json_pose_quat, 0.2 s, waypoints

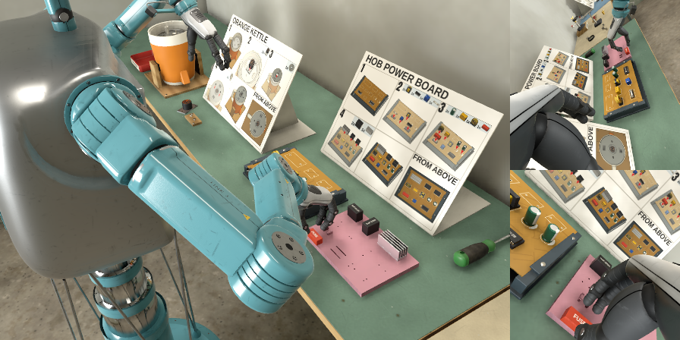R 412 -228 53, 0 0 -100, 100 -1 0, 23, tips 15 28 124, 24 66 125, 6 66 125. L 413 285 263, 0 0 -100, -42 91 0, 96, tips 15 12 123, 21 -106 124, 4 -106 125. Base. Camera -37 -891 808, 35 72 -60, 87 -48 -8
{"right": {"position": [0.412, -0.228, 0.053], "rotation": [0.002, -0.712, -0.702, -0.001], "gripper": 0.023, "thumb": [0.015, 0.028, 0.124], "index": [0.024, 0.066, 0.125], "middle": [0.006, 0.066, 0.125]}, "left": {"position": [0.413, 0.285, 0.263], "rotation": [0.002, -0.214, 0.977, 0.000], "gripper": 0.096, "thumb": [0.015, 0.012, 0.123], "index": [0.021, -0.106, 0.124], "middle": [0.004, -0.106, 0.125]}, "base": [0.000, 0.000, 0.000]}

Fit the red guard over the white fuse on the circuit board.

{"right": {"position": [0.412, -0.228, 0.043], "rotation": [-0.002, -0.712, -0.702, -0.001]}, "left": {"position": [0.413, 0.284, 0.263], "rotation": [0.001, -0.216, 0.976, 0.000]}}
